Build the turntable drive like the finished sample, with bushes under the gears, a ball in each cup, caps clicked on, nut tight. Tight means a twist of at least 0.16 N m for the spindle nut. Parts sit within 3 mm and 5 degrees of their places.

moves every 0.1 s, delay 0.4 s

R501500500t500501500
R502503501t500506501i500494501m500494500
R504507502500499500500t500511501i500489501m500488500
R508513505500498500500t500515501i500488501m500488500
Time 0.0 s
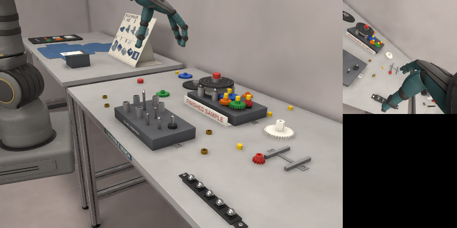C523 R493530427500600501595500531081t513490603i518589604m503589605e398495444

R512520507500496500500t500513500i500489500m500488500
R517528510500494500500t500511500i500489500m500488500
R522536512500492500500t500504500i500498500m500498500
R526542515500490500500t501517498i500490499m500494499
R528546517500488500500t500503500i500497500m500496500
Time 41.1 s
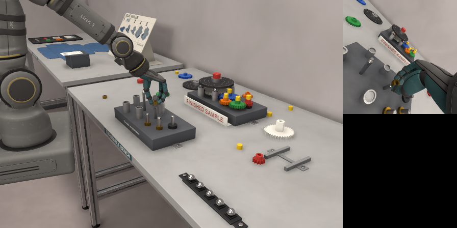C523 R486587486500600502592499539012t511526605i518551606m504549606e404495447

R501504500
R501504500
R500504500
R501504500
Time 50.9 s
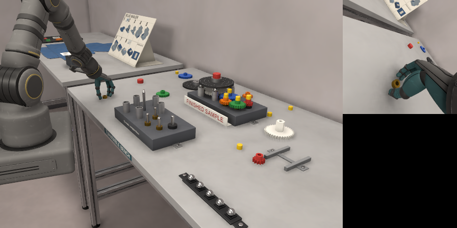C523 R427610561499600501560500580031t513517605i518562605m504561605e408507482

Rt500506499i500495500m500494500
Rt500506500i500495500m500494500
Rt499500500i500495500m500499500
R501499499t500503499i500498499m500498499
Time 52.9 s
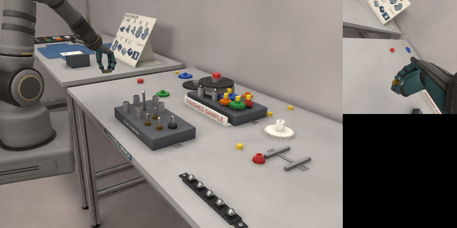C523 R435578551500600501570500572012t513527604i518552605m503552606e405497461

R536491455499511500500t501513496
R536491456499511500500i499492498
R538491456499510500500
R539492455500509500500
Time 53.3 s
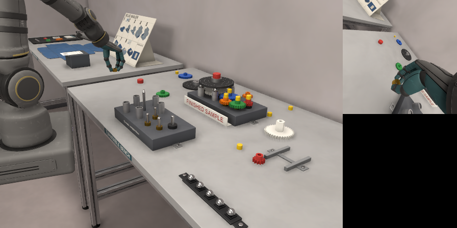C523 R446574537500600501578499563012t513527604i518552605m503551605e400495452

R540494454500508500500
R540497455500507500500
R536502459499506500500
R532506464
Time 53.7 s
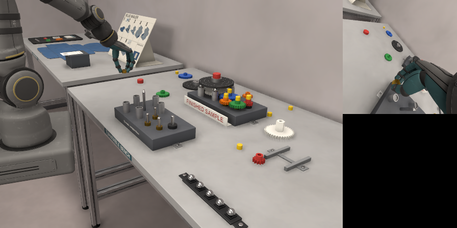C523 R458572523500600501584500554012t513527604i517552605m503551605e397495446

R525509470
R520511476500501500500t500510497i500493498
R514510482t500509497i500494498m500496498
R509508488t500508498
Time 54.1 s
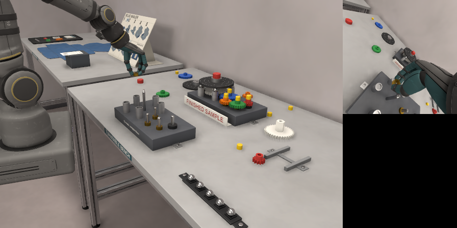C523 R470572510500600500588500548012t513527604i517552605m503551605e397495444

R505505493
Ri499495498
hold
hold
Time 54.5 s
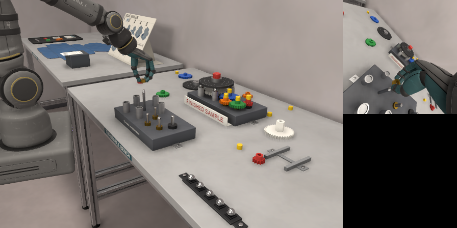C523 R475575504500600501588500547012t513527604i518552605m503551605e398495444

R501500500
hold
hold
hold
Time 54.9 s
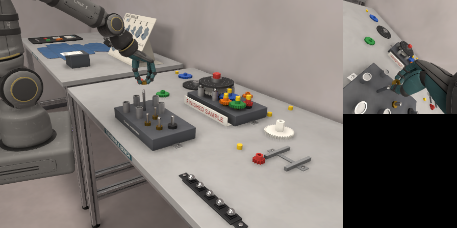C523 R475576503500600500588500547012t513526604i517552605m503551605e398495444

hold
R500502499
R500504499
R500506498
R500506498
R500506499
R500505499
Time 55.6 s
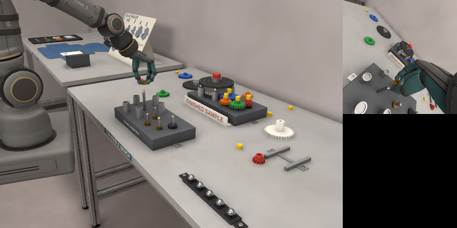C523 R475576503500600500588500547012t513526604i517552605m503551605e398495444

R500505499
R500505499t499510497m501497499
R500505499
R500505499
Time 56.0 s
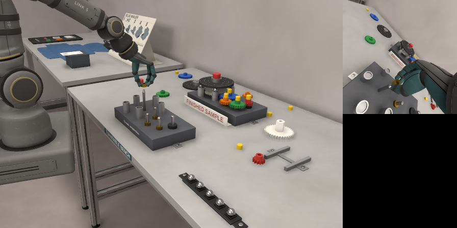C523 R475578503500600500588500547012t513526604i517552605m503551605e399495445

R500505499
R500506499
R500506499501501500500
R501506500
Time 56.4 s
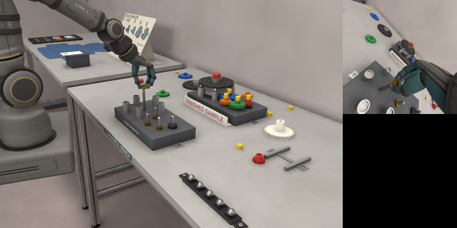C523 R475580503500600500588500547013t512526604i517552605m504552605e399495445

R501505500
R500505500500500500500t502509497
R500505499
R501506499
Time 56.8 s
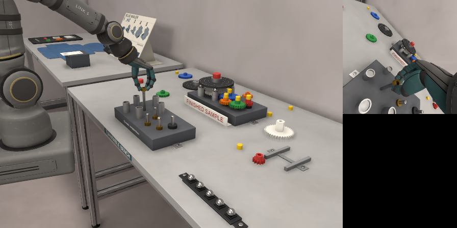C523 R475582502500600501588500547013t512526604i517552605m504552605e400495446

R500507500
R500507500
R499507500
R500507500
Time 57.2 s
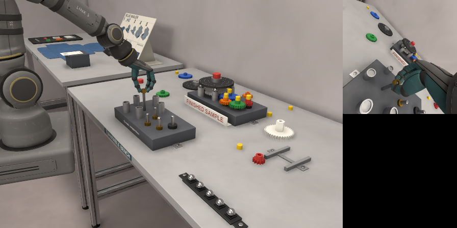C523 R475583503500600501588500547012t513527604i517552605m504552605e400495446

R500507500
R501507500
R501507500t500510497i500493498
R501508499
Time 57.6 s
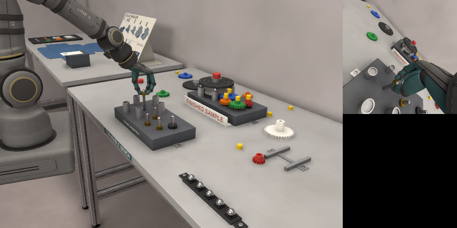C523 R475586503500600501588500547012t513527604i517552605m504552605e401495447

R501508499
R500508499
R500508499
R500507499t501509498i499495499
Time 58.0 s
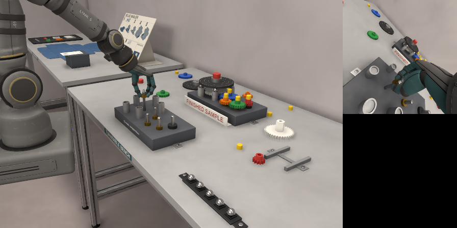C523 R475588503500600501588500547012t513527604i518552605m504552605e403495449

R501508499
R501508499
R501508499
R500508500
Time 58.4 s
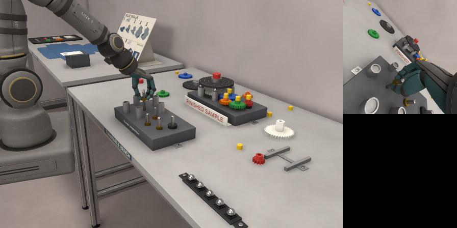C523 R475591503500600501588500547012t513527604i518552605m504552605e404495450

R500508500
R500508500
R500508500
R500507500
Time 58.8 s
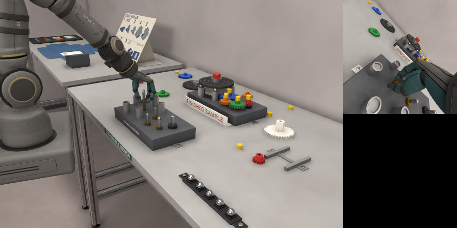C523 R475593502500600501588500547013t513527604i517552606m504552605e405495451

R500505500
hold
hold
Ri500493498
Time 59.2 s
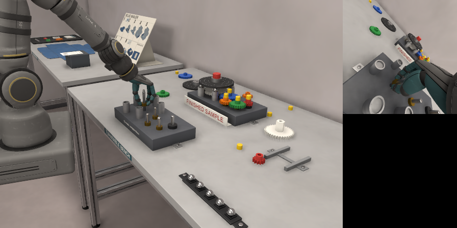C523 R475596503500600501588500547012t513527604i517552606m504552605e407496452

hold
hold
Rt500505499i500497499m500498499
Rt501500500i499500500m500499500
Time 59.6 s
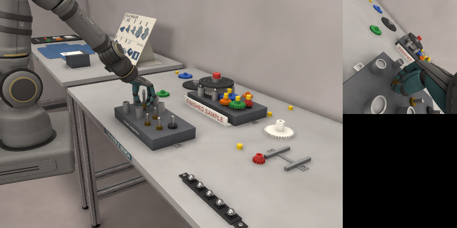C523 R475597503500600501588500547012t513527604i517552606m504552605e407496452

Rt500499500i500501500m500501500
Rt500498500i500502500m500502500
Rt500498500i500502500m500502500
Rt500497500i500503500m500503500
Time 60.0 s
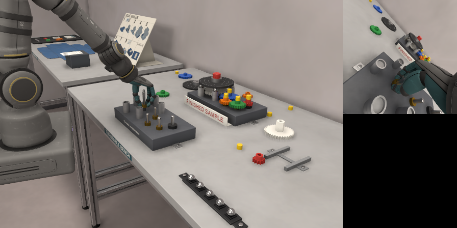C523 R475597503500600501588500547013t513526605i518553606m504553606e407496452

Rt500492500i500508500m500509500
Rt500489500i500511500m500511500
hold
hold
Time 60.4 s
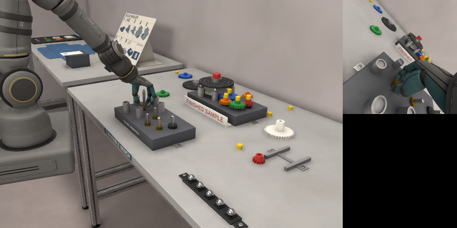C523 R474597503500600501588500547019t513524605i518555606m504555606e407496452

hold
hold
hold
hold
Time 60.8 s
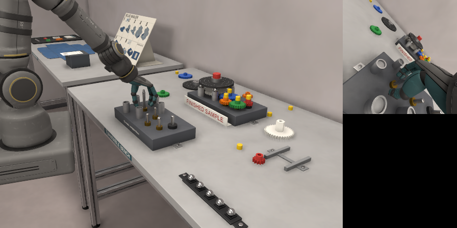C523 R474597503500600501588500547039t513514605i518566606m504566606e407496452

R501498499
R501494499
R501486499
R501477499
R502466499
R502457500500500500500
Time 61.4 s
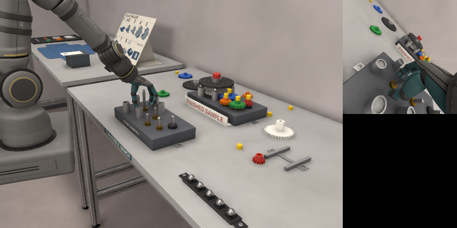C523 R474596503500600501588500547040t513513605i518566606m504566606e407496452

R501449503
R501443508
R503449519500499500500
R506463534500498500500
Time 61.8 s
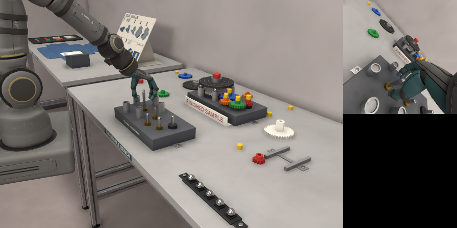C523 R475587502500600501589499546040t513513605i518566606m504566606e402495448

R510482548500495500500
R512498557500493500500
R514507561500490500500
R515511563500488500500
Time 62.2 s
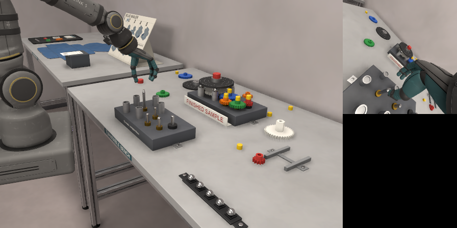C523 R475571507500600501588499547040t513513605i518566606m504566606e398495445

R516512563500486500500
R516514565501485500500
R517515564501485500500
R517516564501485500500
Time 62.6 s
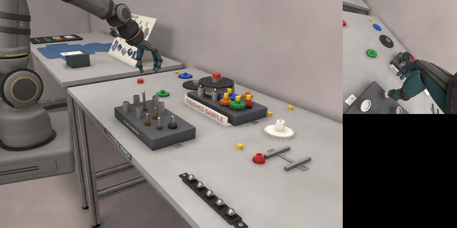C523 R479571526500600500584500555040t513513605i518566606m504566606e408496455

R516520561501485500500
R512526558501486500500
R509534550501488500500
R506539540501490499500
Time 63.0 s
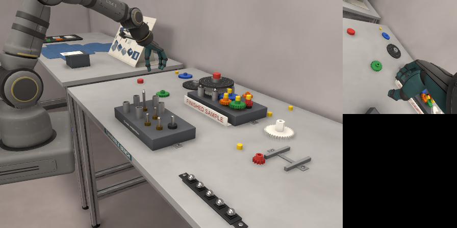C523 R484575546499600500574501568040t513513605i518566606m504566606e421503468

R506540529501493499500
R505535520
R504528513
R503519508501499500500
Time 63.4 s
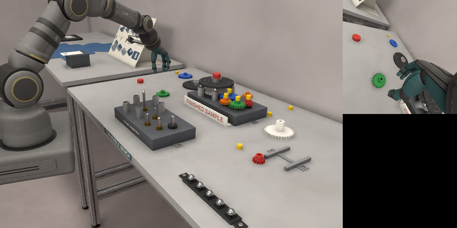C523 R487585563499600500563501577040t513513605i518566606m504566606e431514479

R502512504
hold
hold
hold
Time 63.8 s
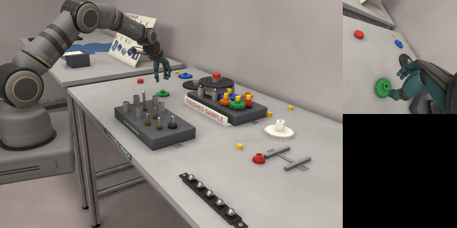C523 R488595569499600500561500580040t513513605i518566606m504566606e434521484

hold
R500501498
R500504498
R501508498
R501512499
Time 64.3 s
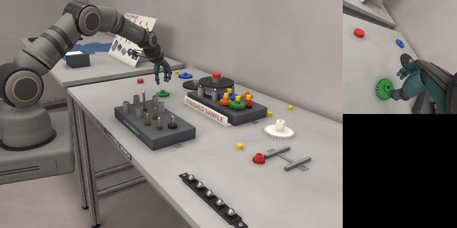C523 R488596570499600501560500580040t513513605i518566606m504566606e434523485

R501517499
R501520499
R501520498
R501517497
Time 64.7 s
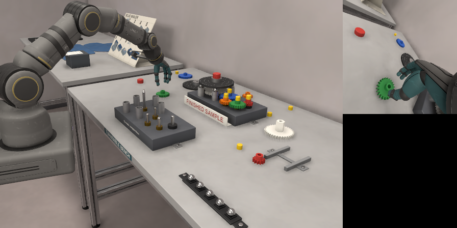C523 R488598569499600501560500580040t513513605i518566606m504566606e435523485

R500513497
R500508498
hold
hold
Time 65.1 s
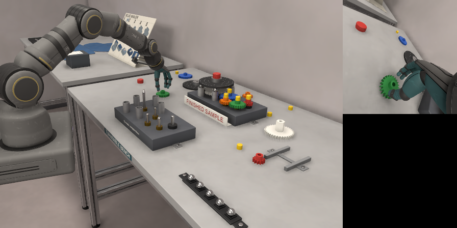C523 R489605569499600500560500580040t513513605i518566606m504566606e436525487

R500500499
hold
hold
hold
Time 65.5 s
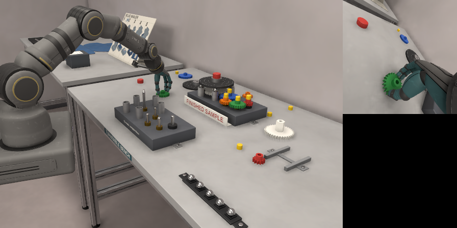C523 R488607569499600500560500580040t513513605i518566606m504566606e436526487

Rt500507500i500494500m500494500
hold
Ri500494500m500494500
Rt500505500i500493500m500494500
Rt500504500i500493500m500494500
Rt500504500i500493500m500494500
Rt500505500i500493500m500493500
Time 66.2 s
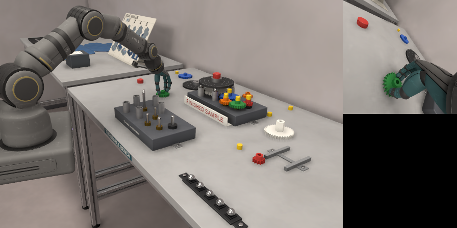C523 R488607569499600501560500580029t513519605i518561606m504561606e436526487

Ri500493500m500494500
Rt499500500i500498499m500493499
Rm500493499
Rt500507498i500494498m500498499
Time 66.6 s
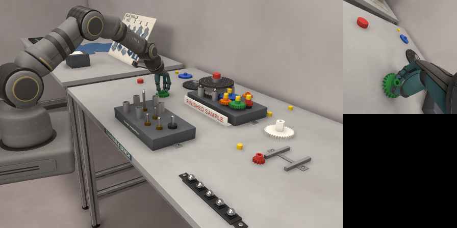C523 R488607569499600501560500580017t513523605i518553606m504553606e436526487

Rt501515496i500490497m500498498
hold
Rt501515496i499490497m500496498
Rt502516495i498489497
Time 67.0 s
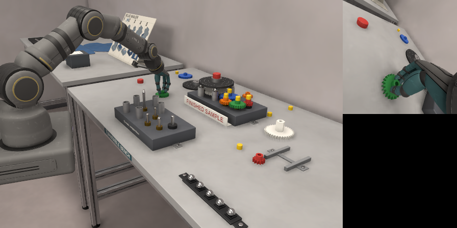C523 R488607569499600501560500580014t513522605i518550605m503548606e436526487

hold
Rt502516495i499489496m501495498
R501495499t502516495i500488495
R501490500t502517495
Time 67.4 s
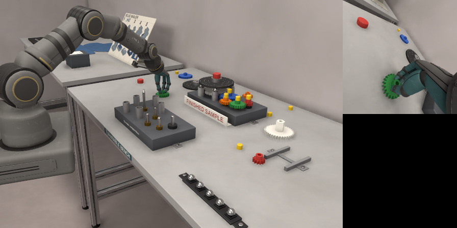C523 R488607569499600501560500580012t512525605i518549606m503549605e436526487

R502482500i499488495
R502475500
R501467498t503518494
R501460495
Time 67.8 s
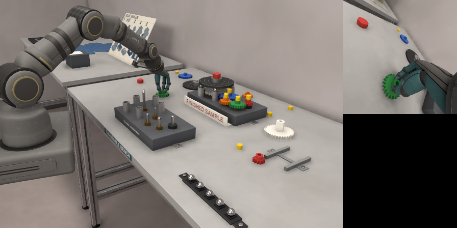C523 R489606569499600501560500580012t512525605i519549606m504549606e436526487

R500454486500498500500t503519493i498487495m500494497
R500451475
R501456463500496500500
R503465453500496500500t503520493i499485494
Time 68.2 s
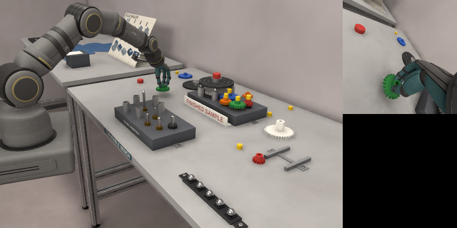C523 R489597569499600501560500580012t513525605i519549606m504549606e435522485

R504477445500495500500
R505485439500495500500
R504489436500495500500
R504491435500495500500
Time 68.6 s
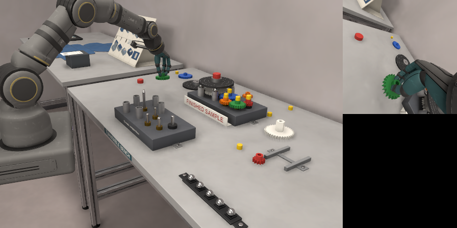C523 R489583559500600501558499582011t513525604i518549606m503549605e433513475

R503492436500495501500
R503493436499494501500
R503494438499494501500
R503495439499494501500
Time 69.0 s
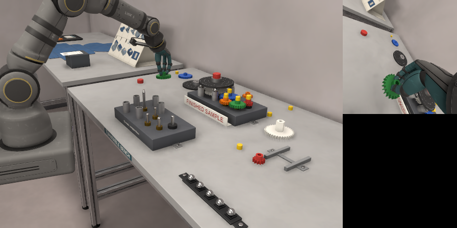C523 R491579540500600501553499585011t514525604i519549606m504549605e430505461

R503495439500494501500
R503495438500494500500
R501497437500495500500
R499498438500495500500
